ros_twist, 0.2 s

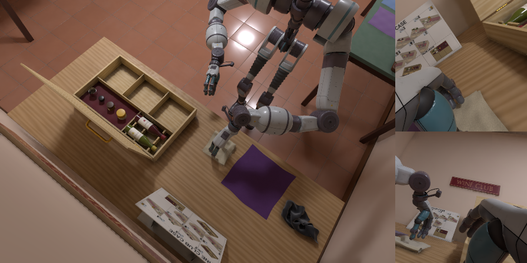R 559 -167 908, 72 41 -56, 61 -1 79, 75, tips 21 10 153, 30 105 155, 5 106 154. L 798 50 864, 1 0 -100, -100 2 -1, 58, tips 21 -19 153, 30 -97 155, 5 -97 155. Base. Camera 1327 168 2197, -37 -18 -91, -59 81 8

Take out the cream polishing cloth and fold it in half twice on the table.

right_twist: {linear: {x: 0.000, y: 0.000, z: 0.000}, angular: {x: 0.00, y: 0.00, z: 0.00}}
right_gripper: {position: 0.075}
right_thumb: {thumb_x: 0.000, thumb_y: 0.000, thumb_z: 0.000}
right_index: {index_x: 0.000, index_y: 0.000, index_z: 0.000}
right_middle: {middle_x: 0.000, middle_y: 0.000, middle_z: 0.000}
left_twist: {linear: {x: -0.010, y: 0.005, z: -0.064}, angular: {x: 0.00, y: 0.00, z: 0.00}}
left_gripper: {position: 0.058}
left_thumb: {thumb_x: 0.000, thumb_y: 0.000, thumb_z: 0.000}
left_index: {index_x: 0.000, index_y: 0.000, index_z: 0.000}
left_middle: {middle_x: 0.000, middle_y: 0.000, middle_z: 0.000}
cmd_vel: {linear: {x: 0.000, y: 0.000}, angular: {z: 0.00}}
